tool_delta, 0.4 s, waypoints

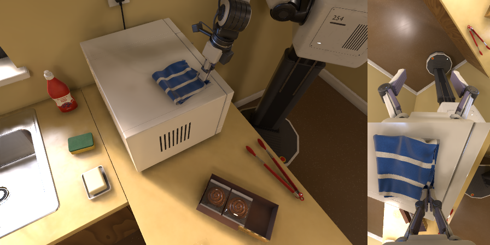R 89 538 544, -24 97 -1, 67 17 73, 2. L 767 444 275, 0 100 0, -96 0 27, 96. Camera 844, 3 84 55, 100 -4 0

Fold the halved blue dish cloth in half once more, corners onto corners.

R500500500500500500501 L500500500500500500500
